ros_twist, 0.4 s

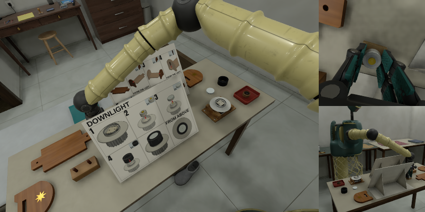R 764 -572 37, 0 0 -100, -87 -49 0, 32. Camera 458 -147 680, 4 -66 -75, -99 6 -11

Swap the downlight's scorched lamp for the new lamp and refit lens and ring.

twist: {linear: {x: -0.001, y: 0.000, z: 0.008}, angular: {x: 0.00, y: 0.00, z: 0.00}}
gripper: {position: 0.025}
